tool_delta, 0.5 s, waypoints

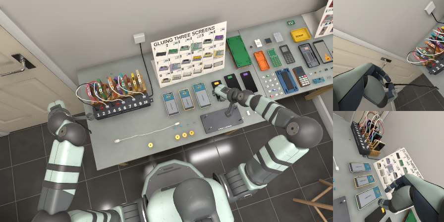R 269 1017 349, 0 100 0, -66 0 75, 11, tips 12 23 104, 13 56 105, 5 36 62, -8 34 55. L -358 799 200, -17 98 -11, 52 0 -85, 1, tips 15 -29 90, 15 -48 91, 5 -36 57, -8 -35 50. Base. Camera 1253, 2 96 26, 100 -2 0

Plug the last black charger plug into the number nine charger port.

R496498501500500500499t500500500i500500500m500500501r500499500 L505502497500500500499t499498499i500501499m500500500r500500500 B500500500
